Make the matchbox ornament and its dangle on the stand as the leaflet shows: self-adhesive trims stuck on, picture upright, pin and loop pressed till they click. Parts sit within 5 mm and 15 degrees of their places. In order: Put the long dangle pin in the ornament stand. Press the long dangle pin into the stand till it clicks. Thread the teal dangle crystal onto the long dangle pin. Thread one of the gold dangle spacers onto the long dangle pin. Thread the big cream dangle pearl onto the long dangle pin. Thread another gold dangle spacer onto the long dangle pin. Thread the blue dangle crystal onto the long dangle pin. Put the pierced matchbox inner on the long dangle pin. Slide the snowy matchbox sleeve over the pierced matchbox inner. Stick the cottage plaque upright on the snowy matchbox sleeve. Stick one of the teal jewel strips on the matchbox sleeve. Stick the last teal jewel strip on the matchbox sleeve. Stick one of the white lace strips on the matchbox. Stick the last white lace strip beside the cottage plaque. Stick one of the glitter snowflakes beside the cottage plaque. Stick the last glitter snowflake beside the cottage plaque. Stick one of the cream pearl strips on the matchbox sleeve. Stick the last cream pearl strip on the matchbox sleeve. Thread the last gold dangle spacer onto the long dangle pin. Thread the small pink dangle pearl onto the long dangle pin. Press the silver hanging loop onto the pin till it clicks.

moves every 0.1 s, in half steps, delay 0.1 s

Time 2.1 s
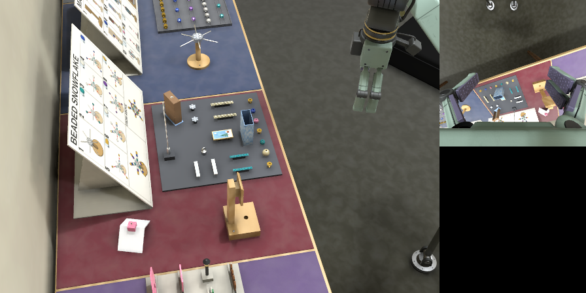C549 R576701462500600500482500402120e609679537

hold
R500494500
R500480500e500482500
R500466500e500464500
R500458500e499456502
R500466500e499462502
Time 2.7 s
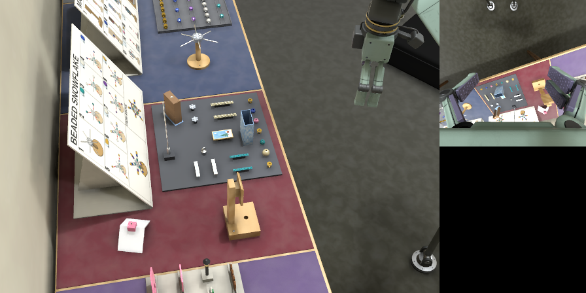C549 R576695462500600500482500402120e609673537

R500478500e500476500
hold
hold
hold
hold
hold
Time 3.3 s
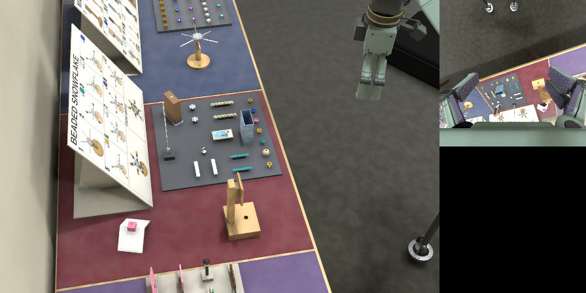C549 R576692462500600500482500402120e609670537

B502497503
B506491507
B511485512
B516479517
B519474521
B522469524
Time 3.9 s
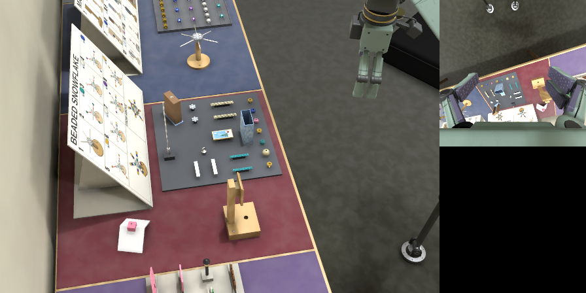C549 R572692464500600500486500401120e601670541

B526465528
B529462531
B530461533
B531459534
B532458535
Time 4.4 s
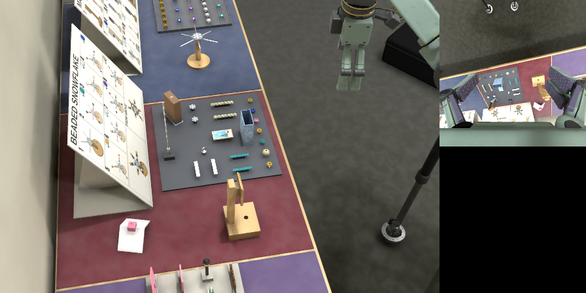C549 R563692470500600500497500400120e583670549

B532458534
B532458534
B530460533
B528463531
B526466528
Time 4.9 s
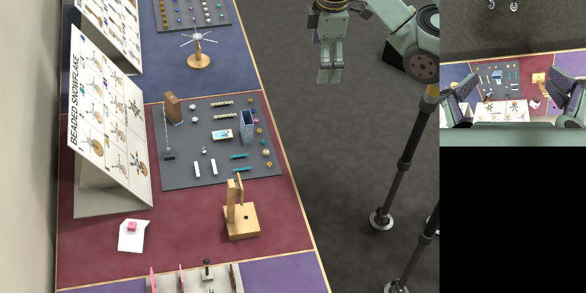C549 R551692475500600500509500400120e561670556

B523470525
B519474521
B515480517
B510485512
B506491507
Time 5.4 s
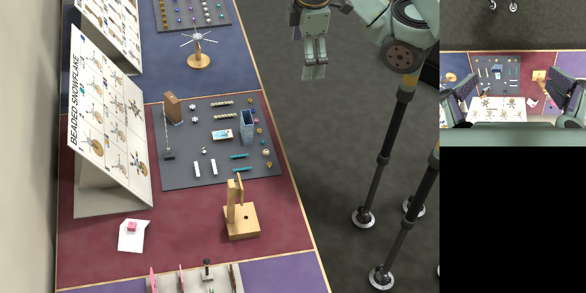C549 R543692477500600500517500401120e548670559

hold
hold
hold
hold
hold
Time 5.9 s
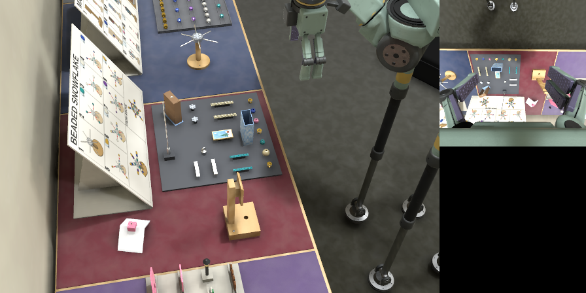C549 R543692478500600500518500402120e548670559

R485504501500500500460
R466510500500500500460
R437520502500500500460
R416528502500500500460
R403532502500500500460
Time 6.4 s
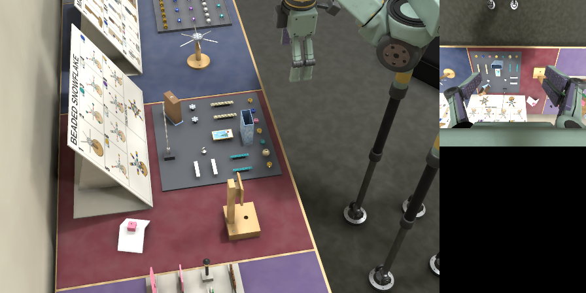C549 R533695478500600500518500402103e545674558

R399532502499500502460
R401532503499500502460e482522487
R398532504499500502460
R399532502501500503460
R399532502501500503462
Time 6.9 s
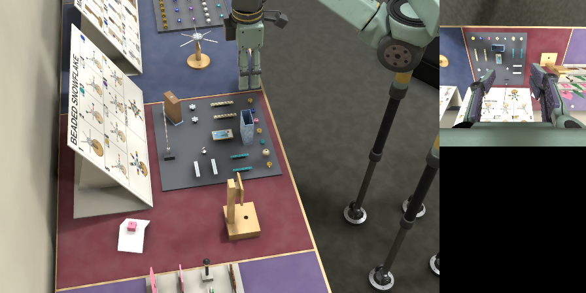C549 R507703478501600500518500402058e539681553

R401532503
R398532504
R396532503
R399532502
R401532501
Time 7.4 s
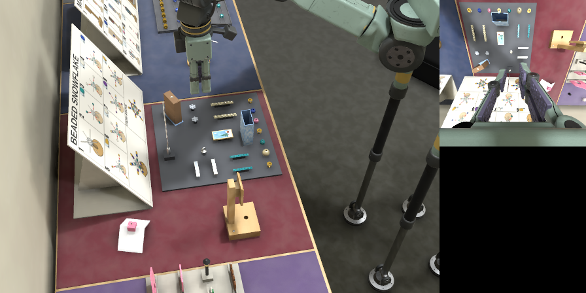C549 R481712479501600500518500402024e533686541

R412528501
R433520502
R459512501
R478506500
hold
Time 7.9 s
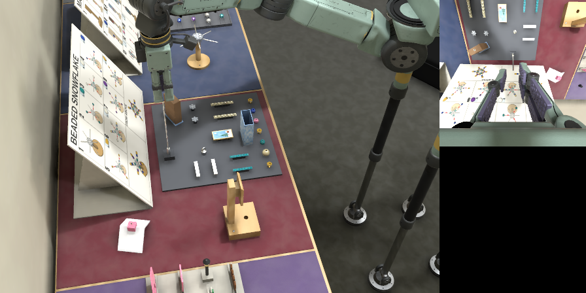C549 R464717480501600500518500402024e531688530

hold
hold
hold
hold
hold
R499510497
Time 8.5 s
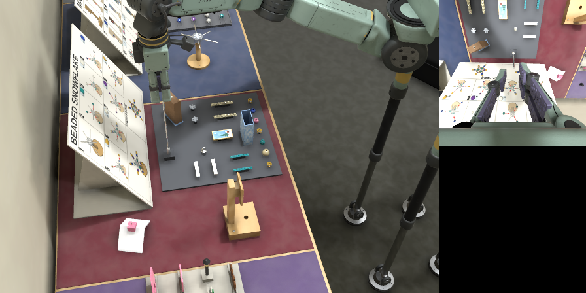C549 R463717479500600500518500402024e531688530

R499520497
R496534499
R496538499
R498538499
R500532500
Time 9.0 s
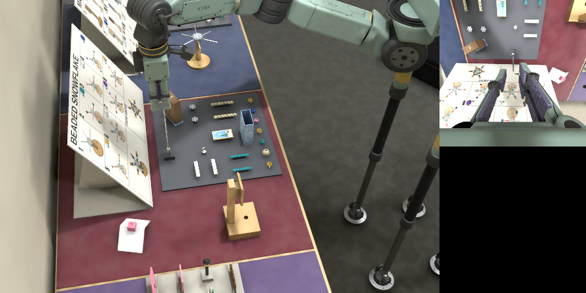C549 R463726479500600500518500402024e529692533

R500520500
R501512498
R500506500
hold
hold
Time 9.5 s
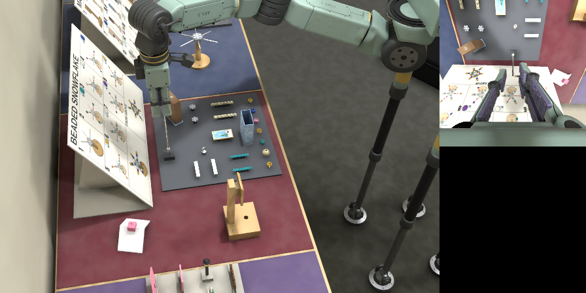C549 R463729479500600500518500402024e529694534

R500500500500502500476
hold
R500500500500500500500
hold
hold
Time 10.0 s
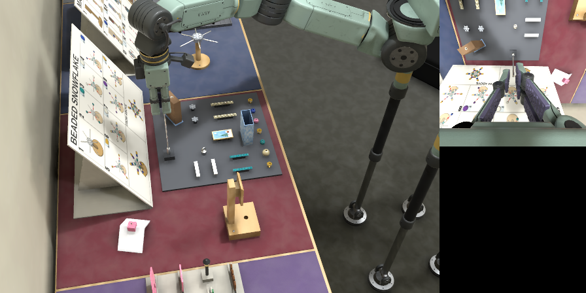C549 R463729479500600500517500401002e529694534

hold
hold
hold
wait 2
R500492500
R501480498
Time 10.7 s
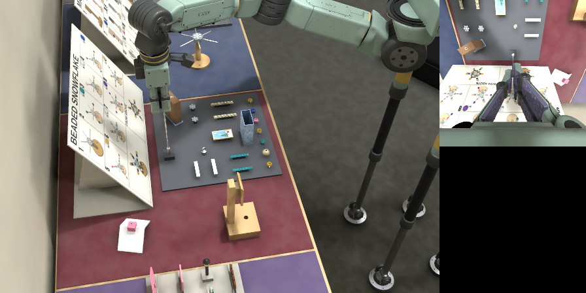C549 R463728479500600500517500401002e529694534

R506466496
R515458489
R536462473
R559474456
R576482445
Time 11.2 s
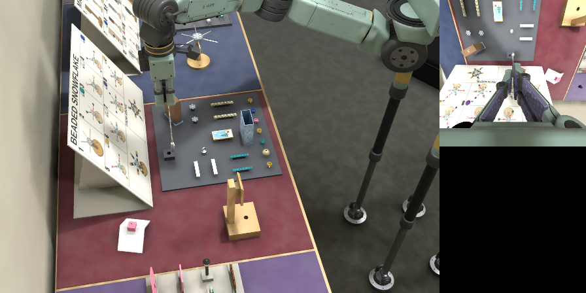C549 R470720474499600500517500401002e530689533

R582484441
R585484440
R586486436
R585486440
R585486438
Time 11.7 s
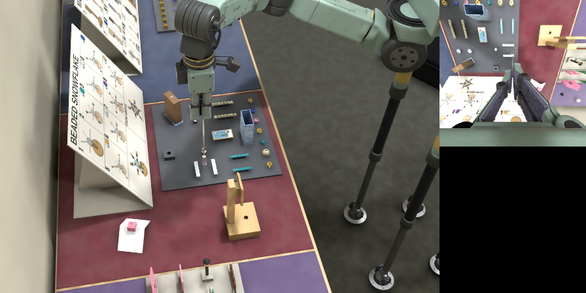C549 R492716458499600500517501401002e532686533

R582488437
R574494434
R561504429
R545516427
R529528423
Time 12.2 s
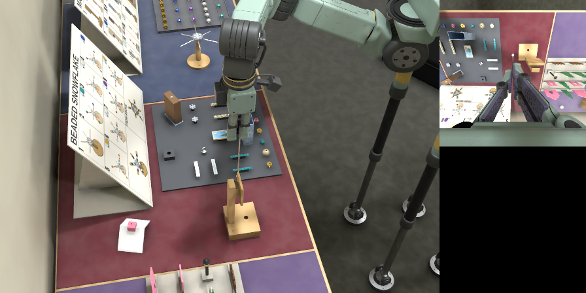C549 R510716440500600501517501401002e532685522

R516534429
R506530445
R501520464
R500510483
R500504494
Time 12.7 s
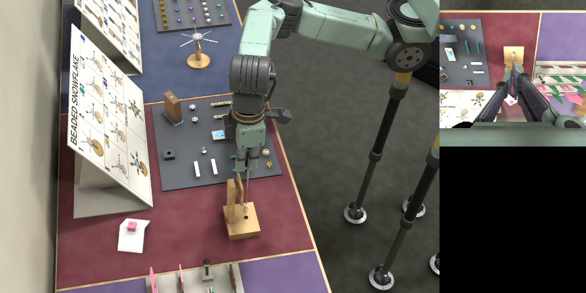C549 R512722428500600501517500401002e532687512

hold
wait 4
R500504500
R500510500
R499516502
R499518502
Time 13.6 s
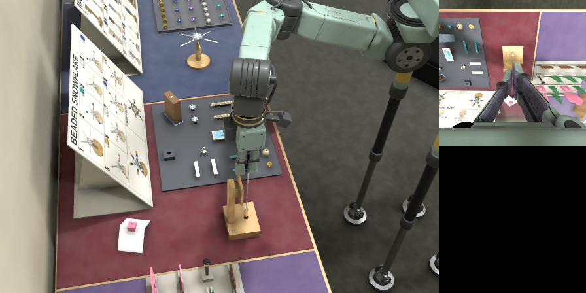C549 R512724428500600500517500401002e531688512

R500520500
R501518498
R500516500
R500518500
R497516501
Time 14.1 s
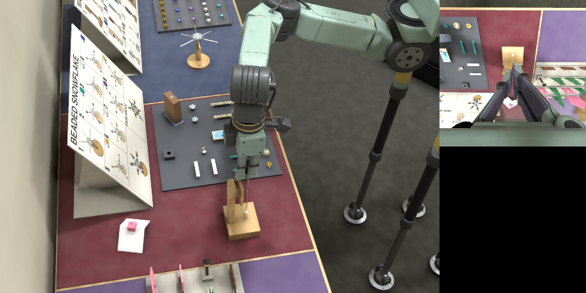C549 R512727428500600500517500402002e531690513

R497518501
R498518499
R498518499
hold
hold
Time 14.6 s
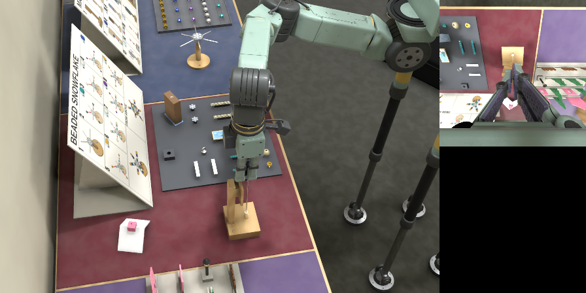C549 R512729428500600500517500401002e530691513

hold
R500504500
R500500500500500500514
R500500500500500500505
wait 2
R500498500
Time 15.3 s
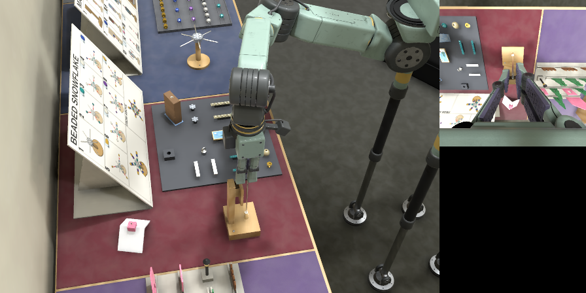C549 R512729428500600500517500401020e530691513

R500492500
R500486500
R500474500
R500464500
R500464500
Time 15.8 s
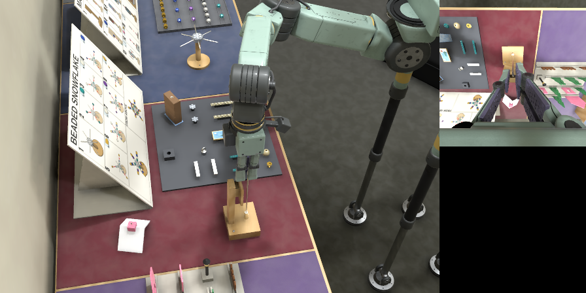C549 R512725428500600500517500401011e531688512

R500470500
R499484502
hold
R500500500
hold
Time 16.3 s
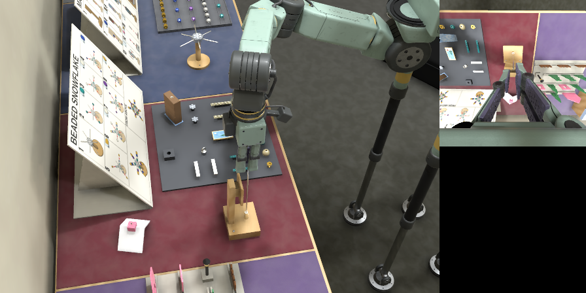C549 R512720428500600500517500401011e532686511

hold
hold
R500500500500500500489
hold
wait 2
R500502500
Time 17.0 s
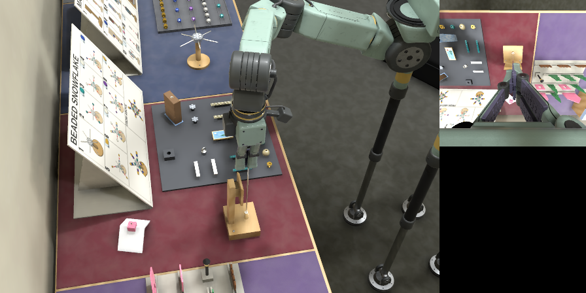C549 R512720428500600500517500401000e532686511

R499506497
R499508497
R501510498
R500510500
R499510502
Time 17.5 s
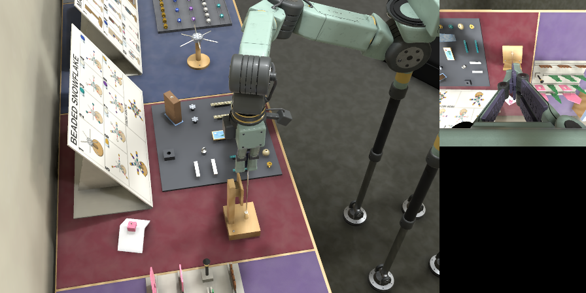C549 R512721427500600500517500401000e532687511

R499514502
R498518499
R498520499
R498518499
hold
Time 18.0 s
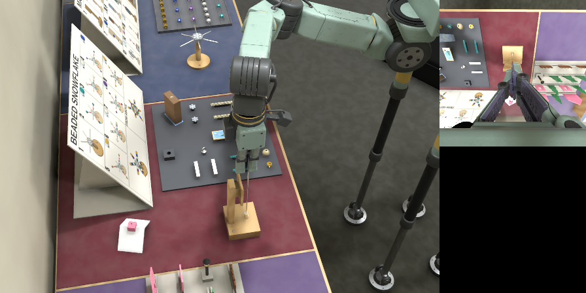C549 R512722428500600500517500401000e532688512

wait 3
R498506499
R498496499
R499482502
R502470507
R508484524
